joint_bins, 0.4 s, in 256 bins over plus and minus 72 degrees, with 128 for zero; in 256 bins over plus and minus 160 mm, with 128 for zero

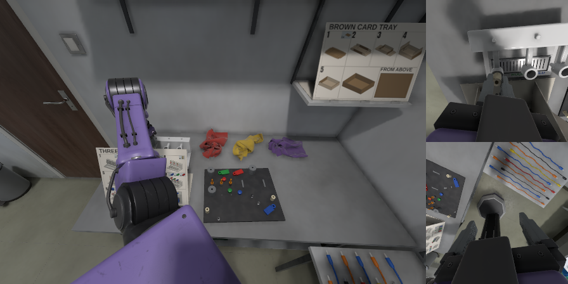R joints 168 33 40 112 -3 -98 76, 392 -162 492, 0 0 -100, 0 -100 0, 94. L joints 149 61 -63 70 23 -52 -34, 177 767 150, 0 0 -100, 59 -81 0, 18. Torso joints 825. Base. Head 53 45. Camera 99 65 783, 42 56 -71, 80 -60 0

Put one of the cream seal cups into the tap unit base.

128 128 128 128 128 128 128 255 125 131 131 127 126 130 128 29 128 128 128 128 128 128
